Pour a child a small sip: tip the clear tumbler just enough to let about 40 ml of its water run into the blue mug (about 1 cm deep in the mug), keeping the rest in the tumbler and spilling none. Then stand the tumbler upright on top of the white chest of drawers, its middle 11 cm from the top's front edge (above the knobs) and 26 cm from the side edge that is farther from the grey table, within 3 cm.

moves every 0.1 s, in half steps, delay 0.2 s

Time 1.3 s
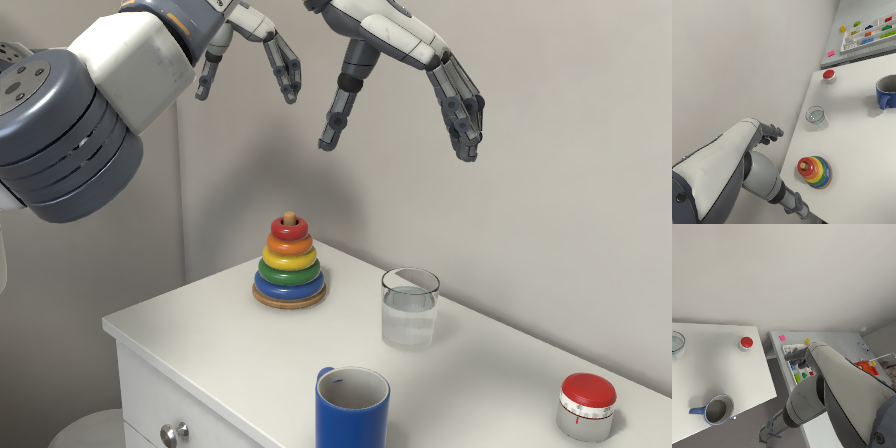C523 R515551418500600500600500501096t515488623i521606624m504606625r487607622l472604602e459536367 L472564509500600500400500499096t515512623i521394624m504394625r487393622l472396602e421565546

hold
L508504497499498498500e497498502
L521508492495494496500e493496504
L541516486490486492500e492492503
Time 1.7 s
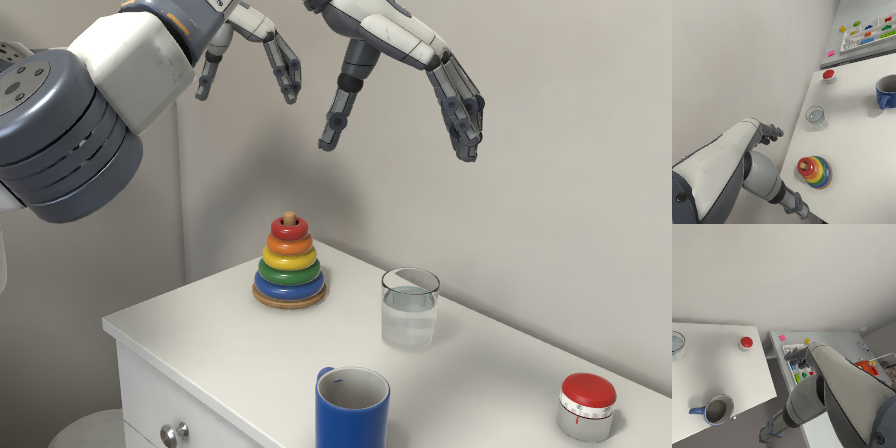C523 R515551418500600500600500501096t515488623i521606624m504606625r487607622l472604602e459536367 L472564509500600500400500499096t515512623i521394624m504394625r487393622l472396602e421565546

L563526477484480486500e503502498
L576532471482476483500e518518491
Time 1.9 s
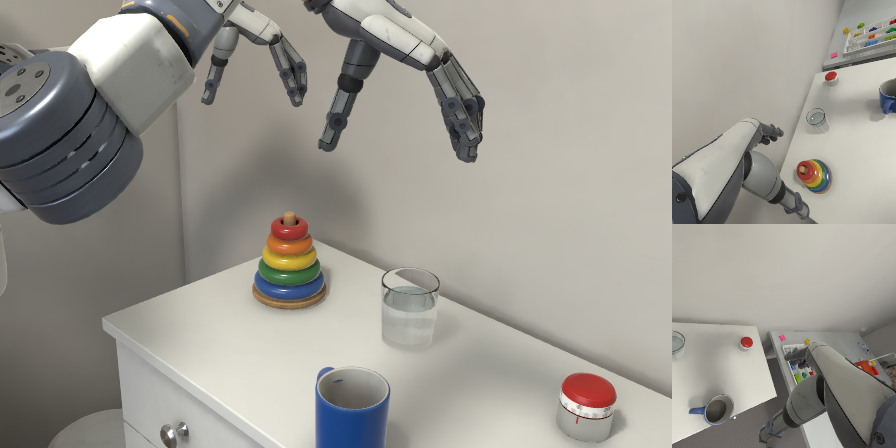C523 R515551418500600500600500501096t515488623i521606624m504606625r487607622l472604602e459536367 L475566508502600498400502495096t515512623i521394624m504394625r487393622l472396602e420565547

L575536469481474481500
L572536469481472481500
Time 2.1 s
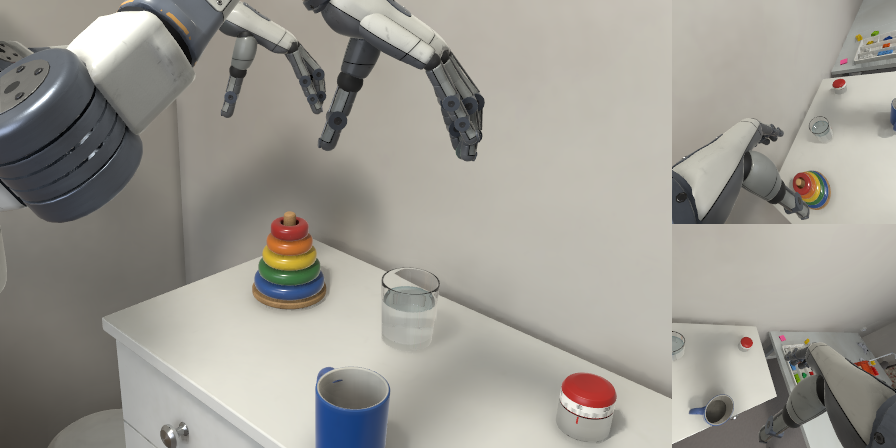C523 R515551418500600500600500501096t515488623i521606624m504606625r487607622l472604602e459536367 L485570504509599490402508484096t515512623i521394624m504394625r487393622l472396602e422566546

L566538470478472481500
L562538475478472481500
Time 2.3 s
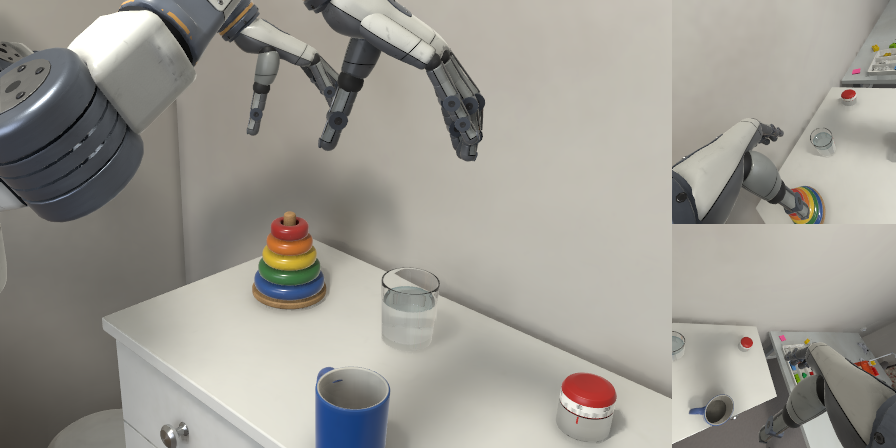C523 R515551418500600500600500501096t515488623i521606624m504606625r487607622l472604602e459536367 L493574501517597485404513473096t515512623i521394624m504394625r487393622l472396602e425570544

L558540480480472479500
L553540483481472481500e515550474
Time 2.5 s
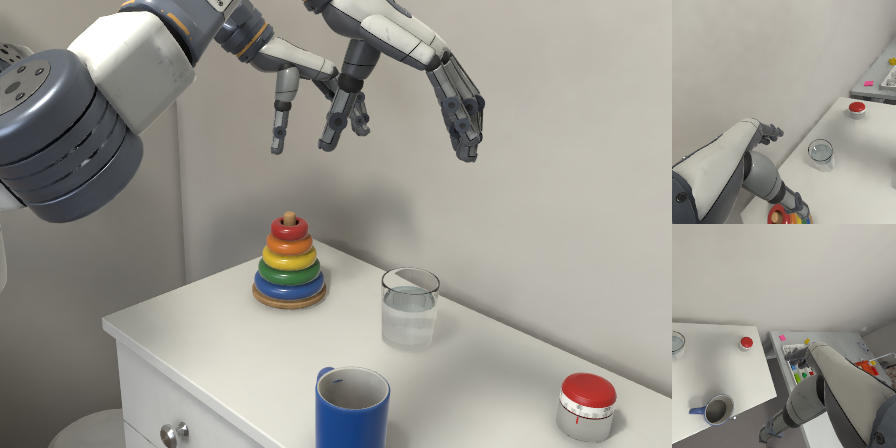C523 R515551418500600500600500501096t515488623i521606624m504606625r487607622l472604602e459536367 L499576498523595480407516466096t515512623i521394624m504394625r487393622l472396602e426572542

L544538484481472481500e514552473
L537536484479474482500
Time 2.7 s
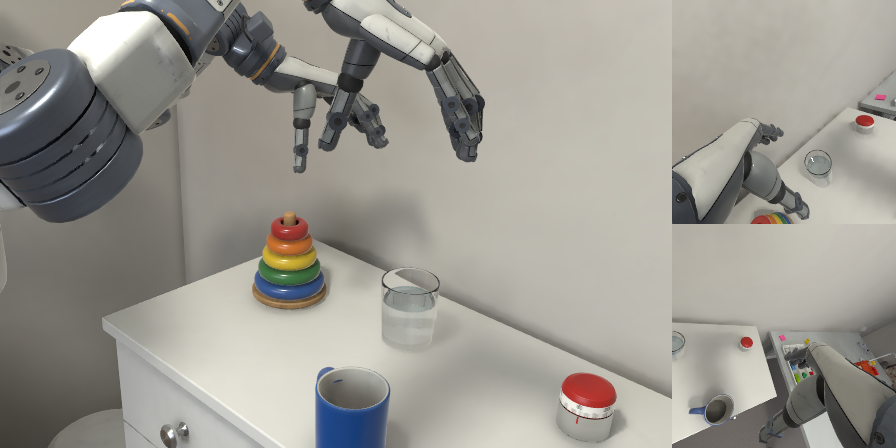C523 R515551418500600500600500501096t515488623i521606624m504606625r487607622l472604602e459536367 L505581496533592476413519455096t515512623i521394624m504394625r487393622l472396602e428576540

L532538483479474482500
L529538486481472481500
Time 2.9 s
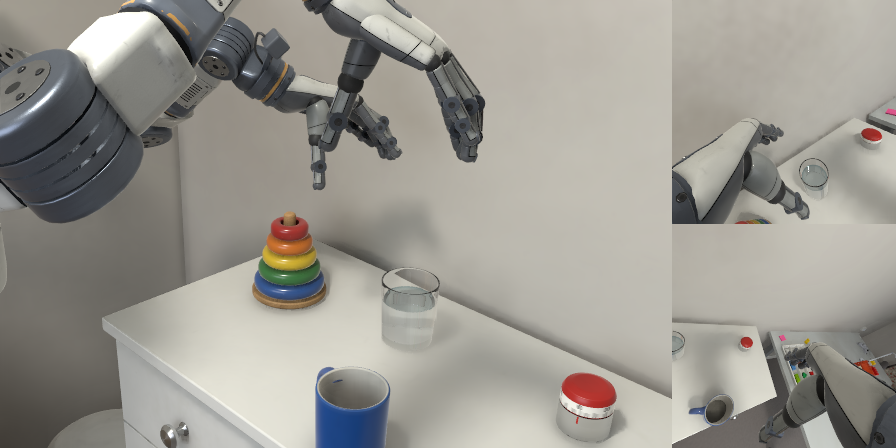C523 R515551418500600500600500501096t515488623i521606624m504606625r487607622l472604602e459536367 L510585494541587474419521445096t515512623i521394624m504394625r487393622l472396602e430582537

L524540490481472481500
L519540493478472481500
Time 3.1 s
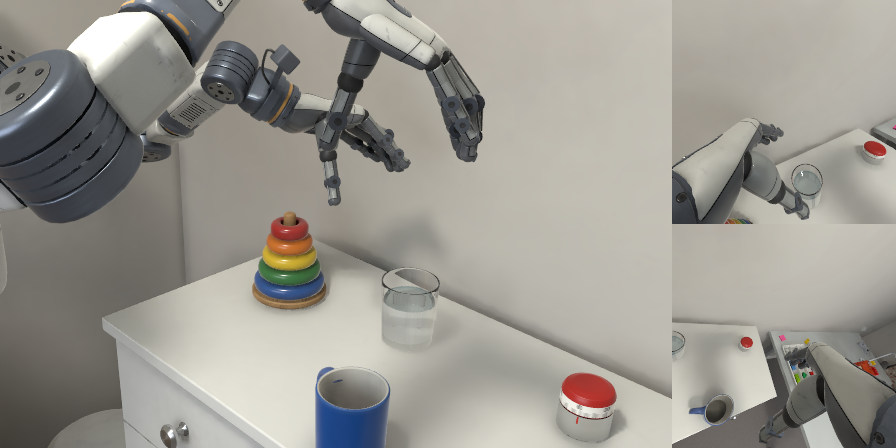C523 R515551418500600500600500501096t515488623i521606624m504606625r487607622l472604602e459536367 L514588492549582471427521435096t515512623i521394624m504394625r487393622l472396602e430587534

L513540494479472482500
L507540496481472481500
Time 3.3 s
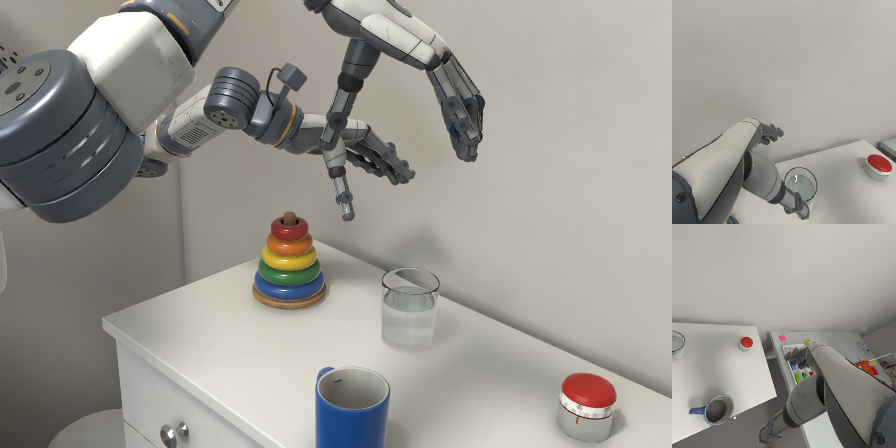C523 R515551418500600500600500501096t515488623i521606624m504606625r487607622l472604602e459536367 L517593491560574471438520424096t515512623i521394624m504394625r487393622l472396602e430594530

L501542497481472481500
L494544499481474481500
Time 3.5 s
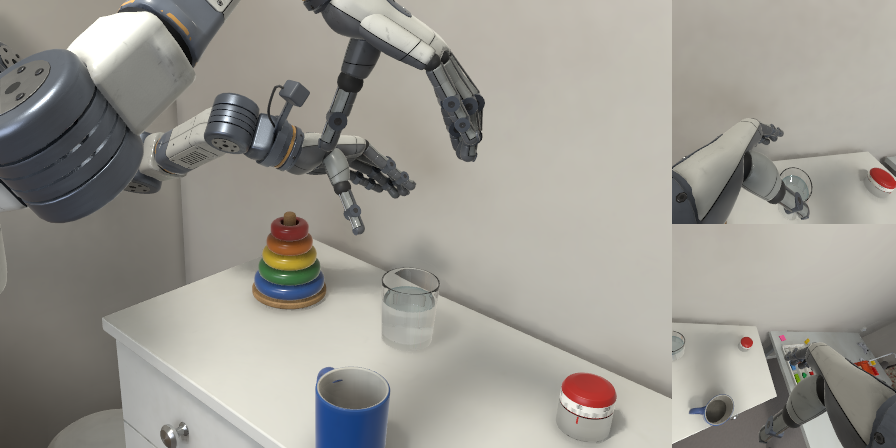C523 R515551418500600500600500501096t515488623i521606624m504606625r487607622l472604602e459536367 L518596491566570472445519419096t515512623i521394624m504394625r487393622l472396602e429597528

L488544500479474482500e475536475
L482544502479472482500e471534476
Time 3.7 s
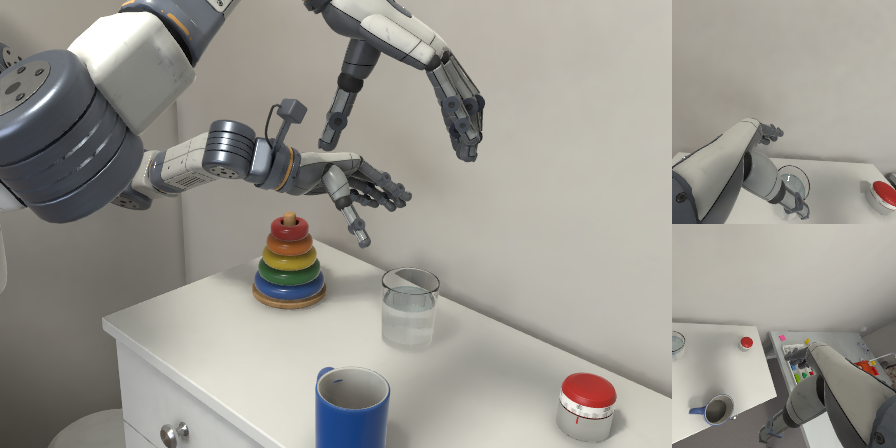C523 R515551418500600500600500501096t515488623i521606624m504606625r487607622l472604602e459536367 L519601491573563474455516412096t515512623i521394624m504394625r487393622l472396602e427601525

L476544503479472482500
L471542502482474483500
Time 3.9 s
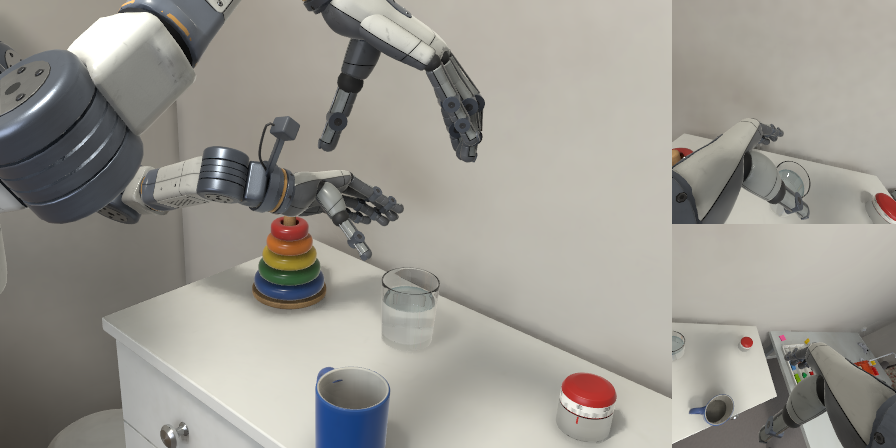C523 R515551418500600500600500501096t515488623i521606624m504606625r487607622l472604602e459536367 L517605491580556477465512407096t515512623i521394624m504394625r487393622l472396602e424606522

L472538504484478486500
L477530505488482489500
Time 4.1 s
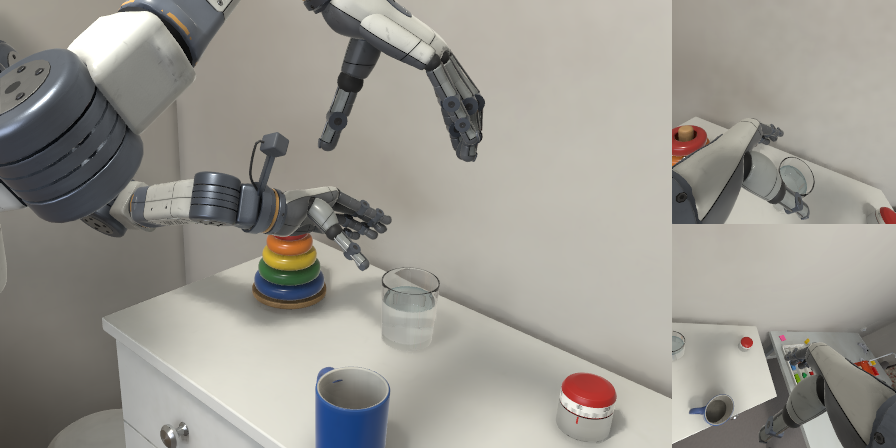C523 R515551418500600500600500501096t515488623i521606624m504606625r487607622l472604602e459536367 L514611491587547483478506403096t515512623i521394624m504394625r487393622l472396602e418611518

L484522505491488494500
L491512501495494496500
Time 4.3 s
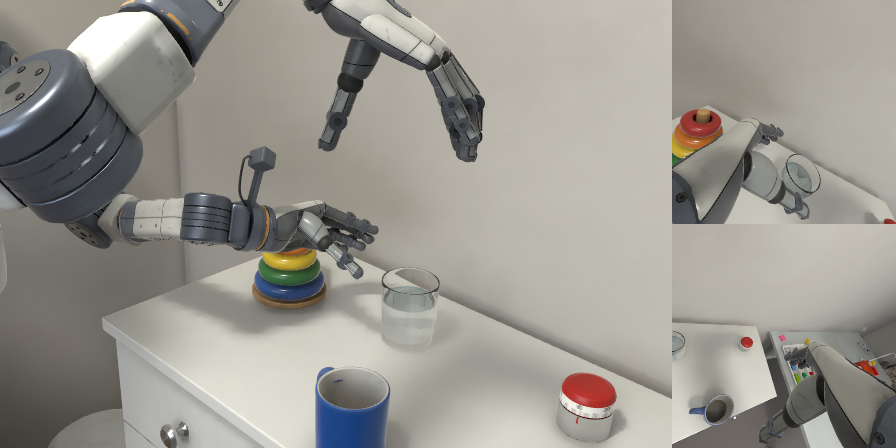C523 R515551418500600500600500501096t515488623i521606624m504606625r487607622l472604602e459536367 L512613492589543486483502401096t515512623i521394624m504394625r487393622l472396602e417613516

hold
hold
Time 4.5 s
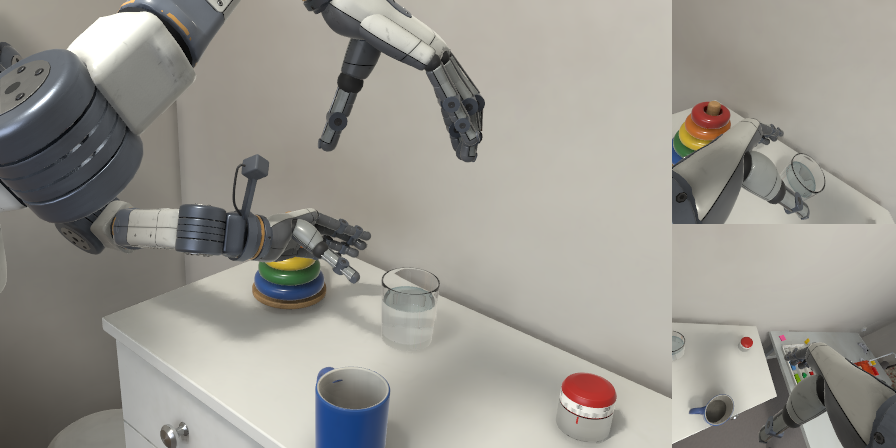C523 R515551418500600500600500501096t515488623i521606624m504606625r487607622l472604602e459536367 L510615492590541488487500401096t515512623i521394624m504394625r487393622l472396602e414614515

L504502500
L516516499
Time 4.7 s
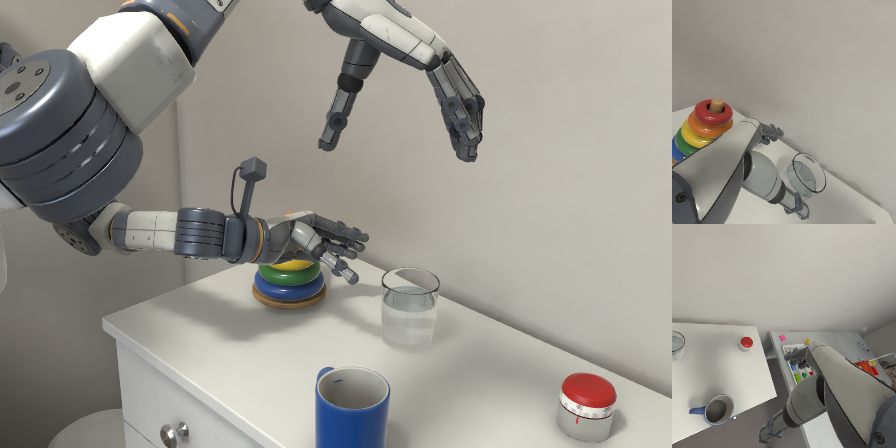C523 R515551418500600500600500501096t515488623i521606624m504606625r487607622l472604602e459536367 L510616492591540488487500401096t515512623i521394624m504394625r487393622l472396602e414615515

L531532497
L549548495e529502482
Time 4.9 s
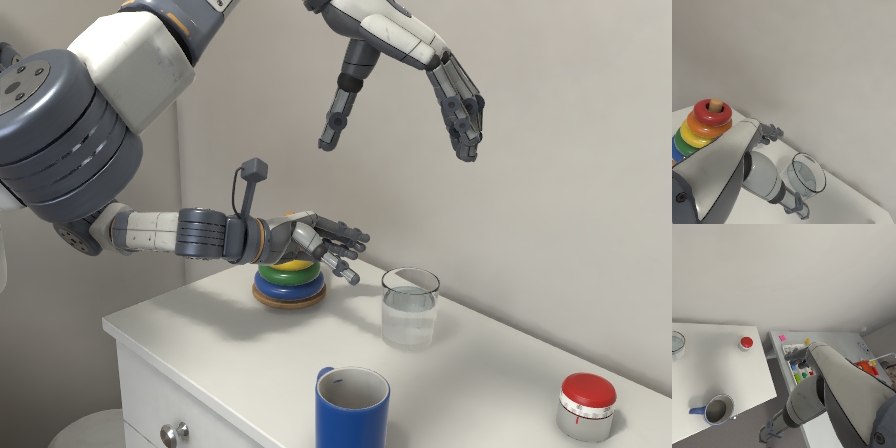C523 R515551418500600500600500501096t515488623i521606624m504606625r487607622l472604602e459536367 L512617492591540488487500401096t515512623i521394624m504394625r487393622l472396602e414615514

L562556494e539500476
L565552495
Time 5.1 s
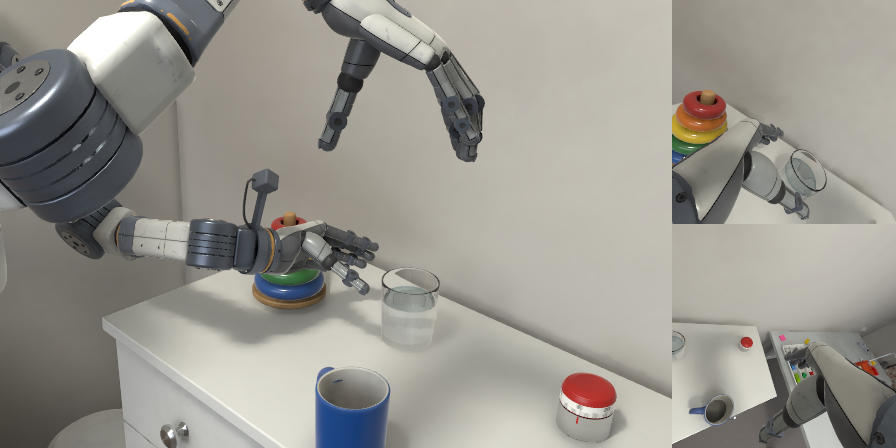C523 R515551418500600500600500501096t515488623i521606624m504606625r487607622l472604602e459536367 L515620492591540488487500401096t515512623i521394624m504394625r487393622l472396602e415615513

L558544494
L542528495
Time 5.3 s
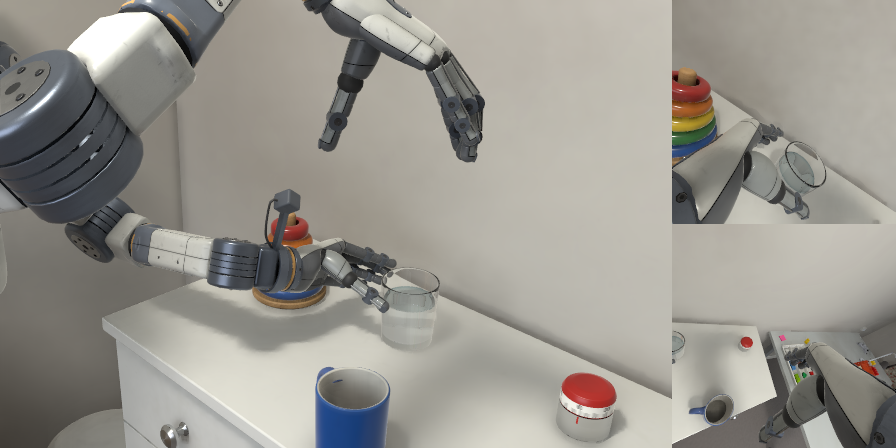C523 R515551418500600500600500501096t515488623i521606624m504606625r487607622l472604602e459536367 L522627491591540489487500401096t515512623i521394624m504394625r487393622l472396602e420615510

L528514496
L515504498501500502500
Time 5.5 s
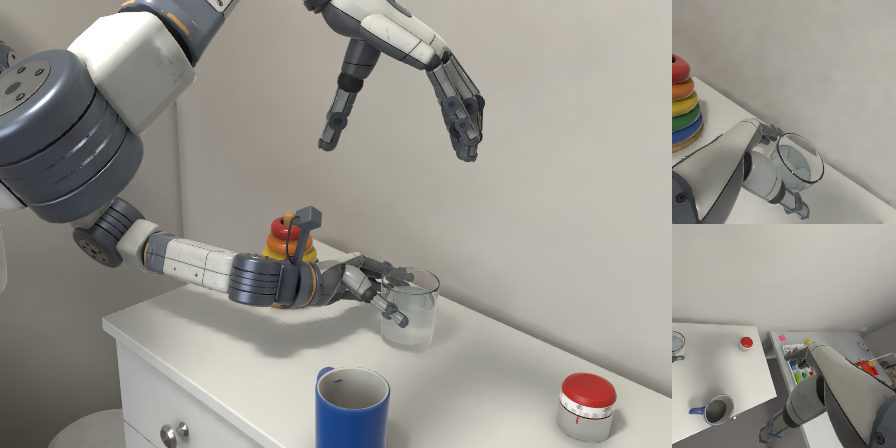C523 R515551418500600500600500501096t515488623i521606624m504606625r487607622l472604602e459536367 L528631491591540488487500401096t515512623i521394624m504394625r487393622l472396602e424615507

hold
hold
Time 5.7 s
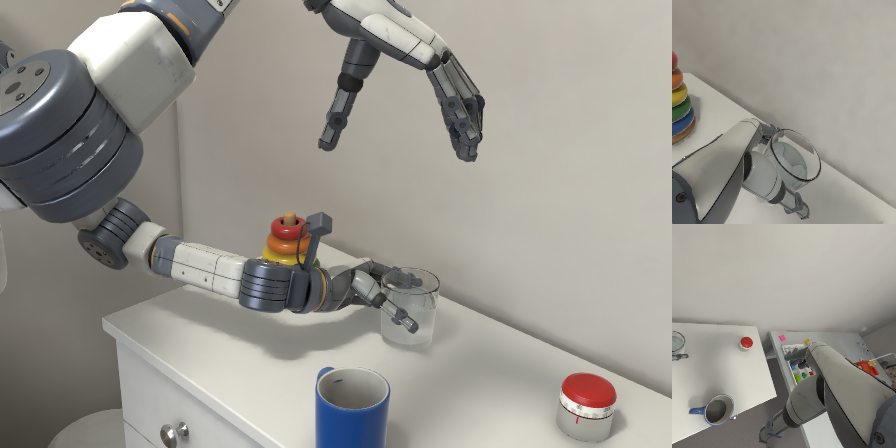C523 R515551418500600500600500501096t515488623i521606624m504606625r487607622l472604602e459536367 L531632490591541489487500401096t515512623i521394624m504394625r487393622l472396602e426615504

Lt500496501i500505501m500505500r500505500l500503502
hold
Lt500496501i500507501m500505500r500505500l500503502
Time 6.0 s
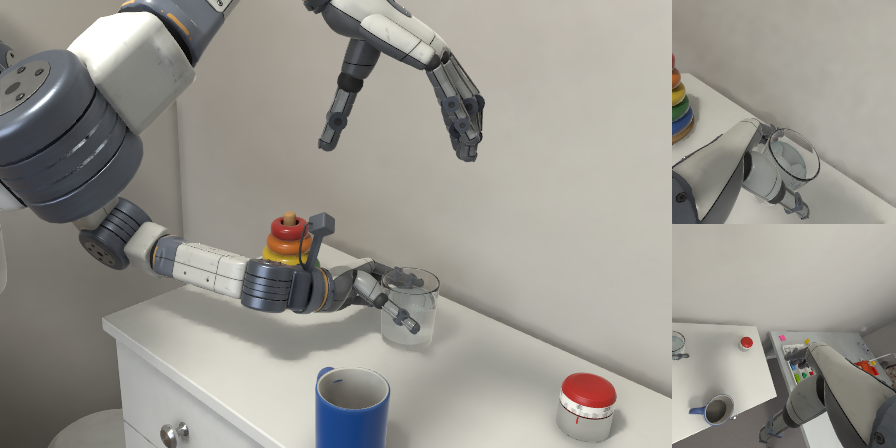C523 R515551418500600500600500501096t515488623i521606624m504606625r487607622l472604602e459536367 L531632490591541489487500401096t515512623i521394624m504394625r487393622l472396602e426615504

Lt500493500i500506500m500505500r500505500l500504502
Lt500494500i500505500m500505500r500505500
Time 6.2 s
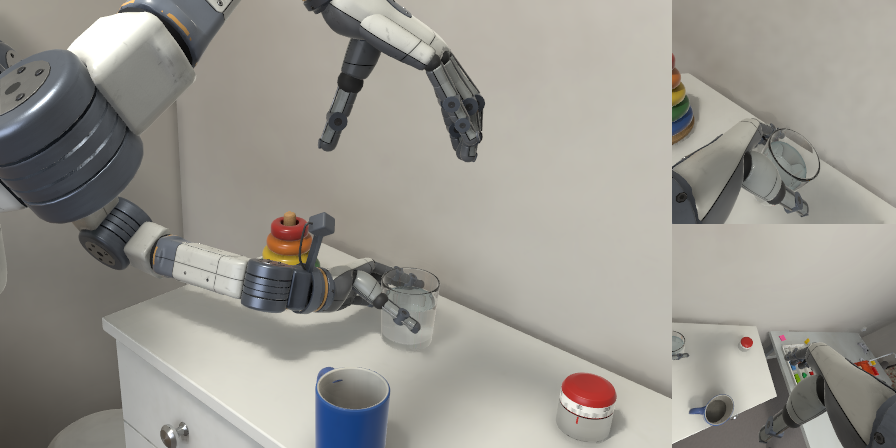C523 R515551418500600500600500501096t515488623i521606624m504606625r487607622l472604602e459536367 L531632490590541489487500401095t515508624i521399625m504398625r488398622l472398604e426615504

Lt500495500i500504500m500505500r500505500l500503501
Lt500495500i500505500m500505500r500505500
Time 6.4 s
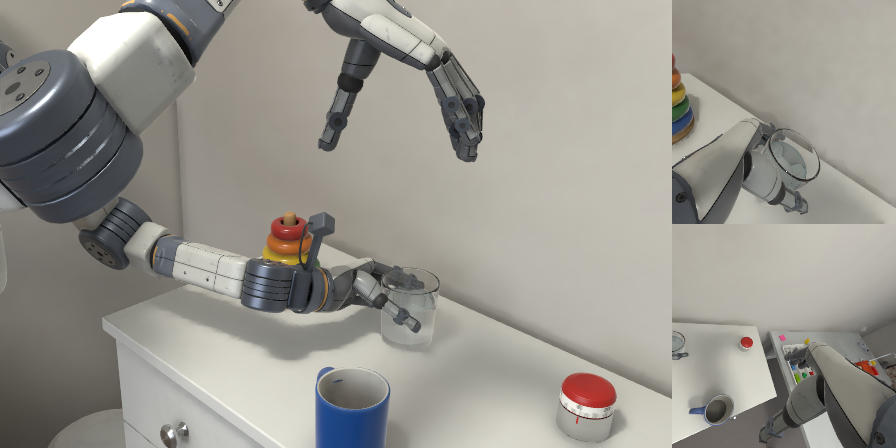C523 R515551418500600500600500501096t515488623i521606624m504606625r487607622l472604602e459536367 L531632490590541489487500401089t515506624i521403626m504400625r488400622l472400605e426615504

Lt500494500m500505500r500505500
Lt500495500i500504500m500505500r500505500l501509503
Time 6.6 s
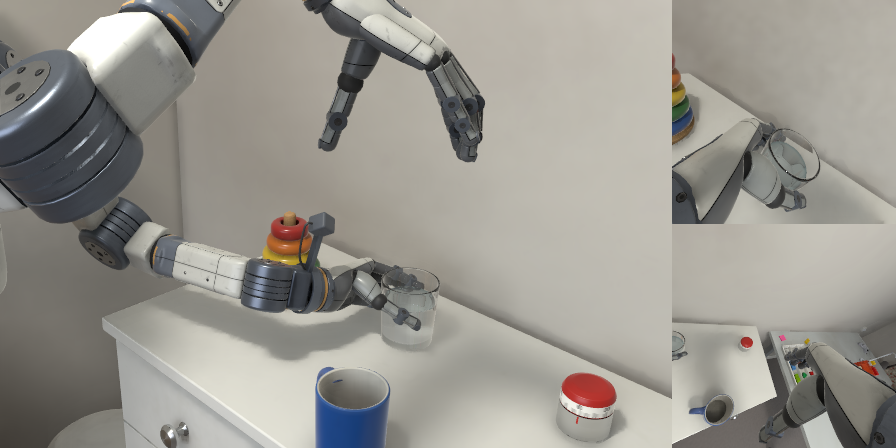C523 R515551418500600500600500501096t515488623i521606624m504606625r487607622l472604602e459536367 L531632490590541489487500401082t515502624i521406625m504403625r488403622l472402606e426615504

Lt499500500i500505500m500505500r500505500l501515504
Lt500501500m500505500r500505500
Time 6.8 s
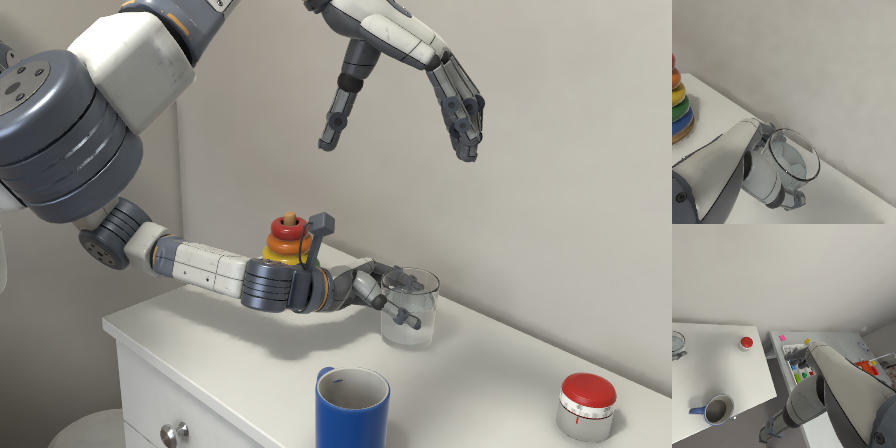C523 R515551418500600500600500501096t515488623i521606624m504606625r487607622l472604602e459536367 L531632490590541489487500401075t515499624i521409625m504408625r488407622l472403606e426615504

Li500504500m500505500r500505500l500507501
Li500499500m500505500r500505500l500504500
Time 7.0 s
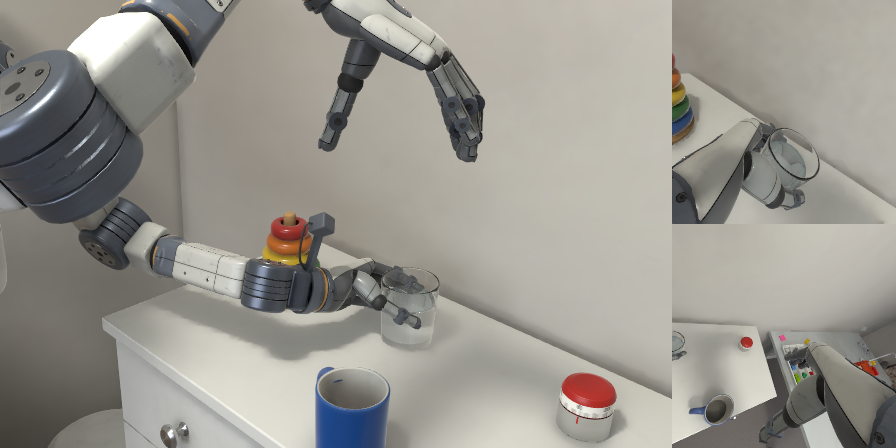C523 R515551418500600500600500501096t515488623i521606624m504606625r487607622l472604602e459536367 L531632490590541489487500401072t515499624i521412625m504411625r488410622l473414609e426615504

Li500499500m500505500r500505500l500503500
Lt500491501i500503500m500501500r500501500l500498500
